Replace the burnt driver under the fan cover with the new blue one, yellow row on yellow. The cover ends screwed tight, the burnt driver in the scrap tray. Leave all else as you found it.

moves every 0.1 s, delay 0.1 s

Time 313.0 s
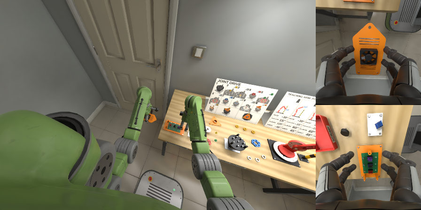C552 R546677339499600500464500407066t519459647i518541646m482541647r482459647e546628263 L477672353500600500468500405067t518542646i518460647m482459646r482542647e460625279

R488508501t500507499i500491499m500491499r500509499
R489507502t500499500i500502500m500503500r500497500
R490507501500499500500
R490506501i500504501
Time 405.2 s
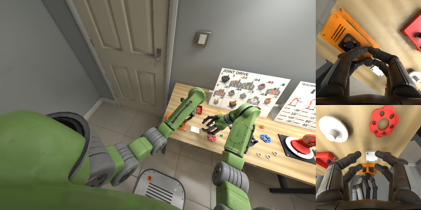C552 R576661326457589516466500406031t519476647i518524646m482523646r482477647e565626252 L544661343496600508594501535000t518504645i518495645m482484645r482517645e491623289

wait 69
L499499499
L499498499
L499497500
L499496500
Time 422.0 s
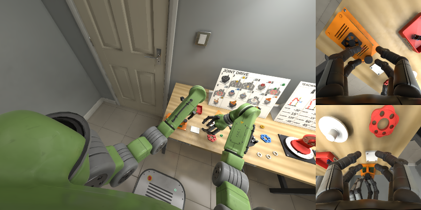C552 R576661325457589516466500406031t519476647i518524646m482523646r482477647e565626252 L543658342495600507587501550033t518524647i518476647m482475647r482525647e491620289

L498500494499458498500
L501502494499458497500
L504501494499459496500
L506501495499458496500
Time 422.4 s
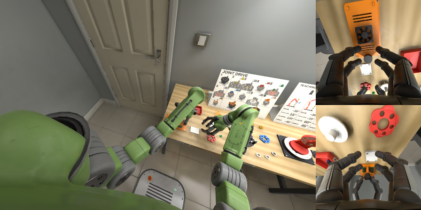C552 R576664325457589516466500406031t519476647i518524646m482523646r482477647e565628252 L542661340495600502541500591033t518524647i518476647m482475647r482525647e490618288

L507500497499458496500
L507499499500459495500
L506498502502459495500
L505498503502458496500
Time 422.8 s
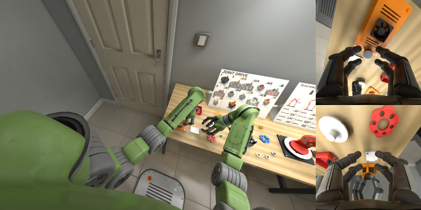C552 R576663325457589516466500406031t519476647i518524646m482523646r482477647e565628252 L546661339501600500479500598033t518524647i518476647m482475647r482525647e489615288

L503499504502458497500
L501499506502459497500
L498499506502459498500
L495499505502458499500e500499500
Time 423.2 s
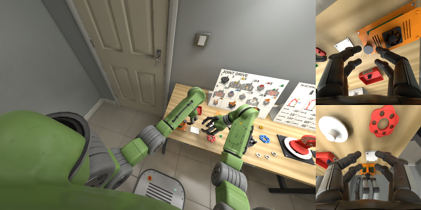C552 R576663325457589516466500406031t519476647i518524646m482523646r482477647e565628252 L548661341504600505426500567033t518524647i518476647m482475647r482525647e489613287

L494499502501458499500
L493498500500459499500
L493498500500459500500
L493498499500458500500
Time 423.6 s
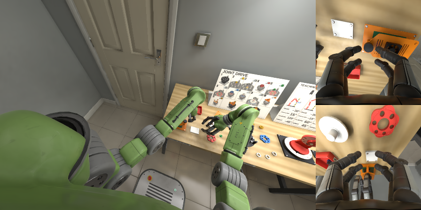C552 R576663325457589516466500406031t519476647i518524646m482523646r482477647e565628252 L545660343501600508401500511033t518524647i518476647m482475647r482525647e488611287

L494498498500458500500
L494499497500458500500
L495500497500458500500
L495500496500458500500
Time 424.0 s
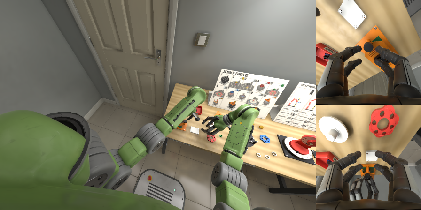C552 R576663325457589515466500406031t519476647i518524646m482523646r482477647e565628252 L543660342496600507413500450033t518524647i518476647m482475647r482525647e488607287

L495499495500458500500
L496499494500458500500e500497501
L497499493500459499500
L497500494501459500500
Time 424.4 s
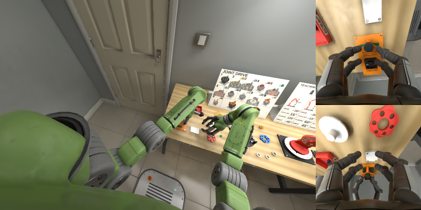C552 R576663325457589516466500406031t519476647i518524646m482523646r482477647e565628252 L541660340492600503459500409033t518524647i518476647m482475647r482525647e488603287

L498499494500458500500e501493502
L500499494500458500500e502499503
L501498495500458500500
L501499494500458499500e501500502
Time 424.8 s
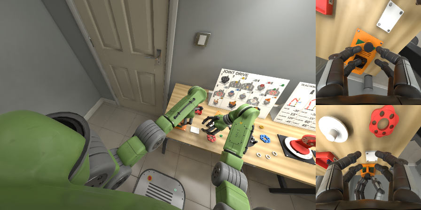C552 R576662325457589516466500406031t519476647i518524646m482523646r482477647e565628252 L541659337492600499520500402033t518524647i518476647m482475647r482525647e488601287

L502501494500458499500
L503503494500458500500e500502501
Re500495501 L504502496500459500500
L503504496500461500500e500501501
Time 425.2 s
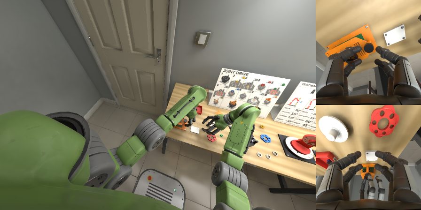C552 R576661325457589516466500406031t519476647i518524646m482523646r482477647e565627252 L543659335495600494574500433033t518524647i518476647m482475647r482525647e488600287

L502504497500475500500
L499506497
hold
hold
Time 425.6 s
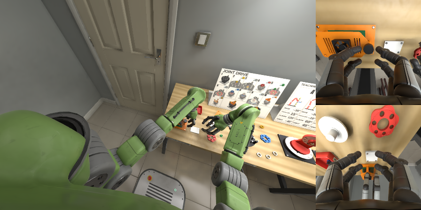C552 R576662325457589515466500406031t519476647i518524646m482523646r482477647e565627252 L544661334497600493594500465033t518524647i518476647m482475647r482525647e488601287

hold
Lt500494500i500505500m500505500r500495500
L499499500
Lt500494500i500505500m500505500r500495500
Lt500499500i500505500m500505500r500495500
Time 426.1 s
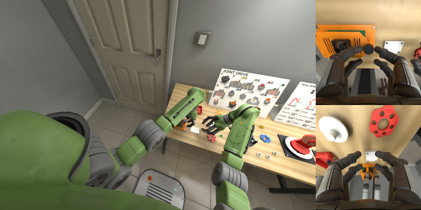C552 R576662325457589516466500406031t519476647i518524646m482523646r482477647e565627252 L544662334497600493593500465025t518520647i518479647m482478647r482521647e488601287

Li500505500m500505500r500495500
Li500500499m500505500r500495500
Li500500499m500505500r500495500
Lm500505500r500495500
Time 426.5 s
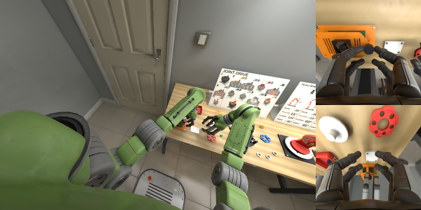C552 R576662325457589516466500406031t519476647i518524646m482523646r482477647e565627252 L544661334497600493593500464023t518520647i518481647m482484647r482516647e488601287

L499499499m500505500r500495500
Lm500505500r500495500
Lm500505500r500495500
Lm500506500r500494500
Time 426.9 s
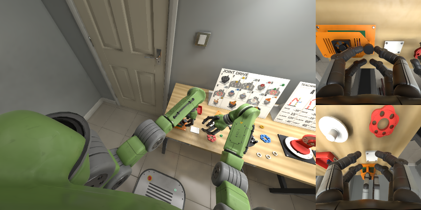C552 R576662325457589516466500406031t519476647i518524646m482523646r482477647e565627252 L544661334497600493593500464024t518520647i518481646m482490647r482510647e488601287

Lt500493498i500507498m500507497r500493497
Lt500481492i500525489m500523486r500477486
Lt500471485i500538478m500535473r500465473
L498499500500506500500t500468482i500542474m500538470r500462470
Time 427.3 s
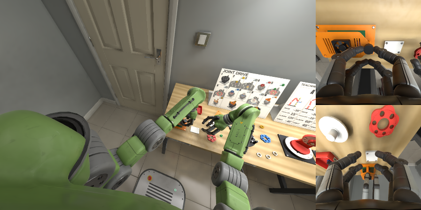C552 R576662325457589515466500406031t519476647i518524646m482523646r482477647e565627252 L544662334497600492593500464019t518518646i518483646m482495645r482505645e488601287

L497499501500516500500r500462470
L496499501501523500500r500462471
L496499501501525499500t500472485i500538478m500535475r500465475
L496499502500525500500t500469483i500541474m500538471r500462471
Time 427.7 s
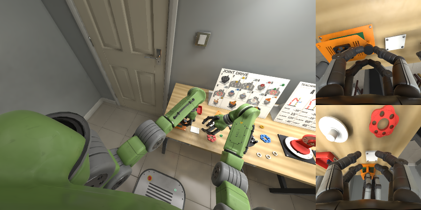C552 R576662325457589516466500406031t519476647i518524646m482523646r482477647e565627252 L543662335495600494582501442018t519517646i518483646m482495645r482504645e488602287

L496499503500525500500t500472485i500539477m500535474r500465474
L496499503500526500500t500476489i500533483m500529481r500470481
L496499503500526500500t500473487i500536480m500533477r500467477e501509501
L497499503500525500500t500470484i500540476m500536473r500464473
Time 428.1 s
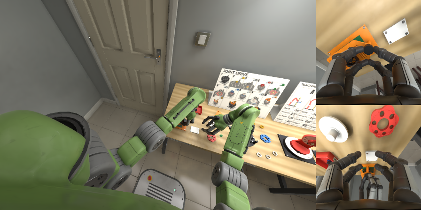C552 R576662326457589516466500406031t519476647i518524646m482523646r482477647e565627252 L542662336493600496554500416018t519517646i518483646m482495645r482505645e488603287

L497499503500525500500t499469483i500541474m500538471r500462471
L498499503500525500500
L498499503500525500500
L498499503500525500500t500469483
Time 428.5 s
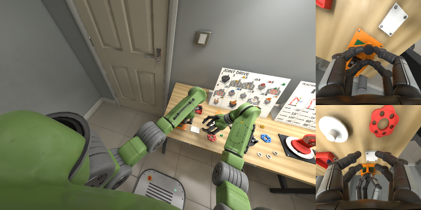C552 R576661325457589516466500406031t519476647i518524646m482523646r482477647e565626252 L541661337492600498519500402018t518517646i518483645m482495645r482505645e489605287

L498499503501525500500
L499499503501525500500
L499498503500525500500
L499498503500525500500
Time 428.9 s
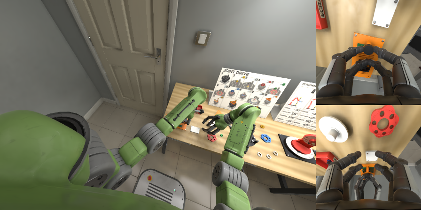C552 R576661325457589516466500406031t519476647i518524646m482523646r482477647e565626252 L541661339492600502481500402018t518517646i518483646m482495645r482505645e489608287

L500499503500525500500t500471485i500539477m500535474r500465474
L500499503500526500500t500470484i500540476m500536473r500464473
L500499503500526499500t500469483i500541474m500538471r500462471
L501499503500525499500e501509502
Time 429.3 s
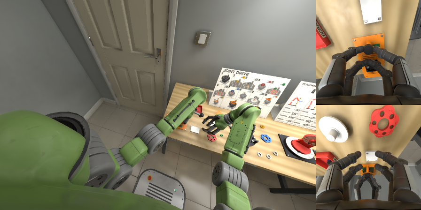C552 R576661325457589516466500406031t519476647i518524646m482523646r482477647e565626252 L541661341493600505445500416018t519517646i518483646m482495645r482505645e489610287

Re500496501 L502499503500525500500
L502499502500525500500
L502499502500525500500
L502499502500525500500
